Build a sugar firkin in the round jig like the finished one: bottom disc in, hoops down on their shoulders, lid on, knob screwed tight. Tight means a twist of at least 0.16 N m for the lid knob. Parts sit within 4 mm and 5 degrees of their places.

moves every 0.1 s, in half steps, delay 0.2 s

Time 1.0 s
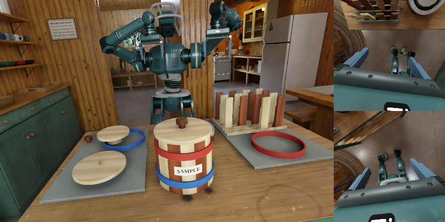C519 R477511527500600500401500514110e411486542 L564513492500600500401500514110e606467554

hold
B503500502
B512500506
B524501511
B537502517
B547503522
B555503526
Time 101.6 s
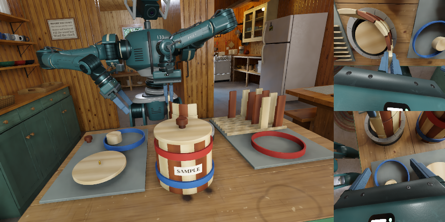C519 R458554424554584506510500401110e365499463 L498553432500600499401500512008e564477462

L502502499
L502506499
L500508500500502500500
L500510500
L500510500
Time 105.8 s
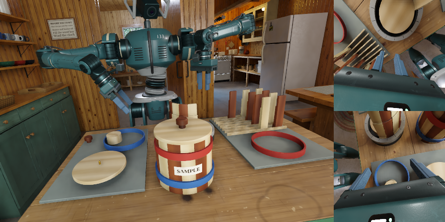C519 R458554424554584506510500401110e365499463 L540546450499600501432499573028e598478492

L575500532499538498500
L574502531500538500500
L575502529502536499500
L577502528500536497500
L575504529499536498500
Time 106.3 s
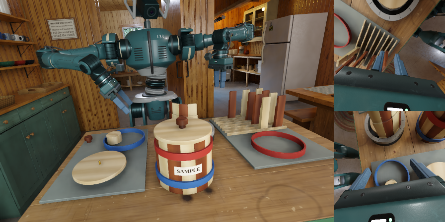C519 R458554424554584506510500401110e365499463 L560546458499600500461499592028e608487514

L567518528500534500500
L554532523502526499500
L530542511502514499500
L508544501500506500500
L499542498
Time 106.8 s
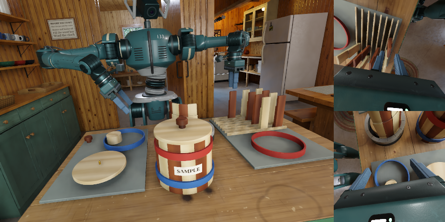C519 R458554424554584506510500401110e365499463 L577552465500600501488499599028e610495533

L499536498
L499528498
L499520498
L500514500
L500510500
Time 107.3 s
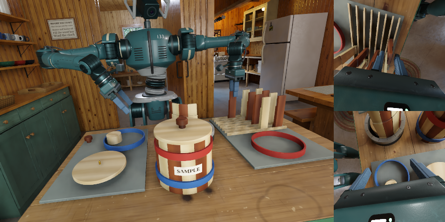C519 R458554424554584506510500401110e365499463 L577560465500600500489500599028e610495532

hold
hold
L500500500
L500500500500500500472
hold
hold
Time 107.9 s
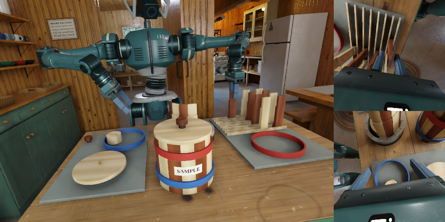C519 R458554424554584506510500401110e365499463 L577562465500600500489500599028e610495532

hold
hold
hold
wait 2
L500496500
L498490501
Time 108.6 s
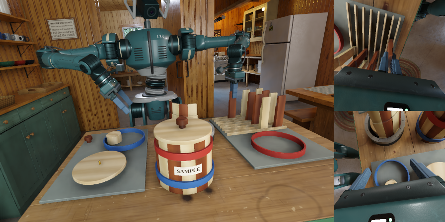C519 R458554424554584506510500401110e365499463 L577562465500600500489500599008e610495532

L498482501
L498476501
L498468501
L496460501500498500500
L480450500500494500500
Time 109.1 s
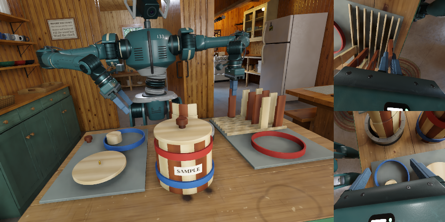C519 R458554424554584506510500401110e365499463 L577558465500600500489500599008e610495532

L462444495500488500500
L438460493502478499500
L420484491502472499500
L411498490500470500500e491466430
L411500490500470503500
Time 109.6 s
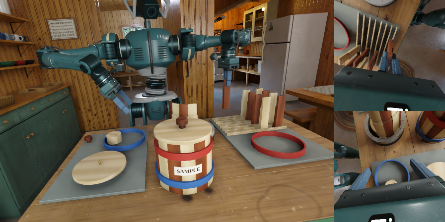C519 R458554424554584506510500401110e365499463 L564547464501600500474500597008e610491524

L413498486498470501500
L411502483500470500500
L413502479500470500500e461464408
L415502478501470502500
L415500478500470503500
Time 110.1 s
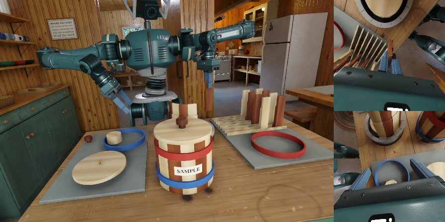C519 R458554424554584506510500401110e365499463 L543547460501600500451500587008e605483506

L412498477498470501500
L415500475498470501500e435476421
L416500472500470500500
L419502467501468502500
L424502463500470503500
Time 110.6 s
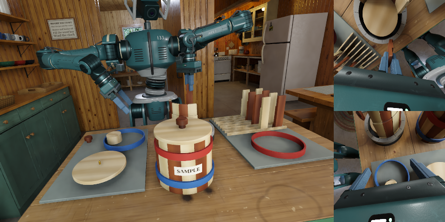C519 R458554424554584506510500401110e365499463 L518547453501600500427500569008e586475478

L440502464498478501500
L457504472498486501500
L472506471e468498479
L479508471
L486512478500500500500
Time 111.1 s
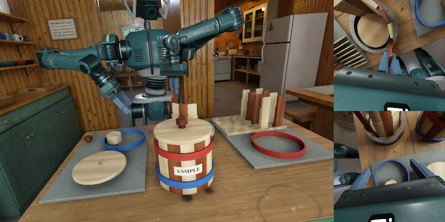C519 R458554424554584506510500401110e365499463 L504548444500600500416500554008e573474467

L492516486
L500516493
L500512497
hold
hold
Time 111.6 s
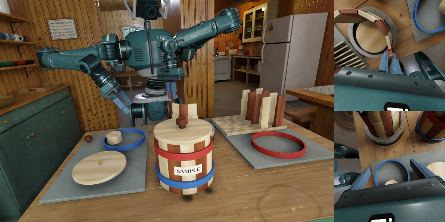C519 R458554424554584506510500401110e365499463 L502551441500600500416500554008e570476465

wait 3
L503500500
L503500500500498500500
L503500500
L502502499
L502504499499500498500
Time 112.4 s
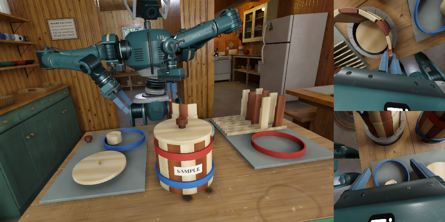C519 R458554424554584506510500401110e365499463 L502552441500600500416500554008e570477465

L502506499
L500508500
L500510500
L500510500
L500512500
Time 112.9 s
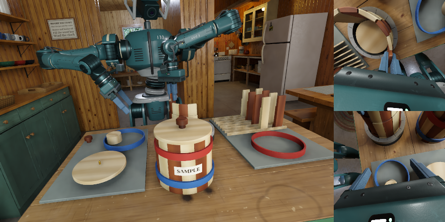C519 R458554424554584506510500401110e365499463 L502553441500600500416500554008e570477465

L500512497
L500512497
L499512498
L500510500
L500506500
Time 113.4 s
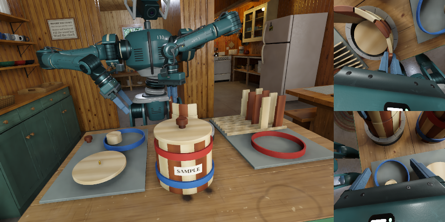C519 R458554424554584506510500401110e365499463 L502556440500600500416500554008e570479464

L500504500
hold
hold
hold
L500500500500500500520
hold
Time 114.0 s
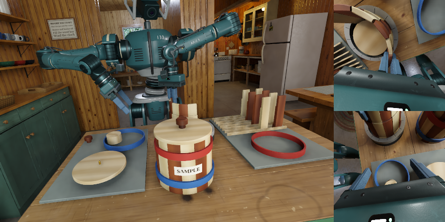C519 R458554424554584506510500401110e365499463 L502558440500600500416500554008e569480464

hold
hold
hold
hold
hold
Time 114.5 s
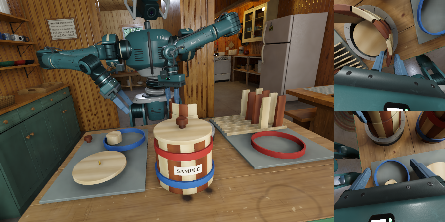C519 R458554424554584506510500401110e365499463 L502558440500600500416500554028e569480464

hold
L500494500
L500488500
L500478500
L500470500
L501456502
L508448504500502500500e511470515
L539462514500510500500
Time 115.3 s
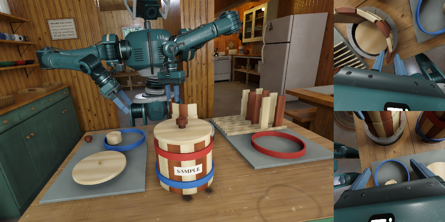C519 R458554424554584506510500401110e365499463 L502554440500600500416500554028e570478465

L574482521500520500500
L594496524500526500500
L599498525502528499500e579510569
L599500527502528499500
L597502529502528499500
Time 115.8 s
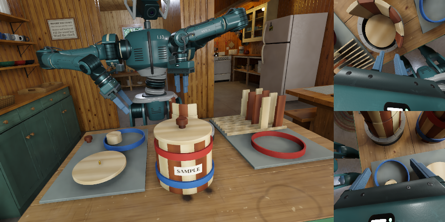C519 R458554424554584506510500401110e365499463 L518546445500600499425500566028e587476478

L597502531500526500500
L595500530500526500500e556522591
L598498530502528499500
L598498530502528499500
L598502530500526497500
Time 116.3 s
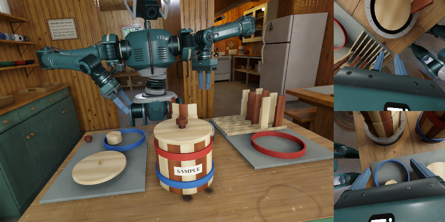C519 R458554424554584506510500401110e365499463 L542546452499600499441500581028e601481497

L599504527499526498500
L598504526500528500500
L599502525502528499500
L598502526500528497500
L594502528500526497500
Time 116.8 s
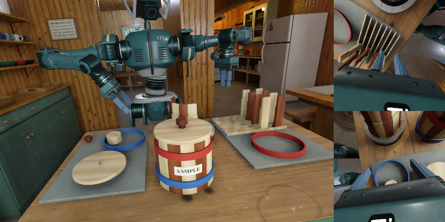C519 R458554424554584506510500401110e365500463 L568546460499600499464500593028e610491523

L589514527500524500500
L578528523500522500500
L547540513500514497500
L515546504
L499546498
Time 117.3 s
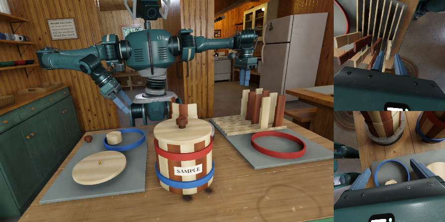C519 R458554424554584506510500401110e365500463 L592549467499600500486500599028e609499540

L499540498500500500500
L500530500
L500520500
L500514500
L500508500
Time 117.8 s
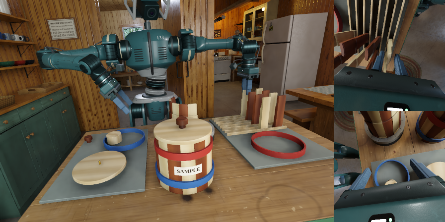C519 R458554424554584506510500401110e365500463 L594561468500600500489500599028e609499541

L500504500
hold
hold
L500500500500500500472
hold
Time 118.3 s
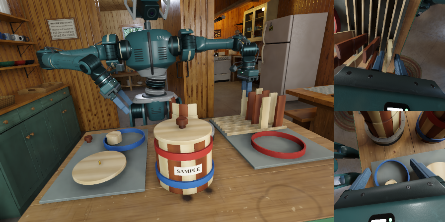C519 R458554424554584506510500401110e365500463 L594562468500600500488500599028e609499541

hold
hold
hold
hold
hold
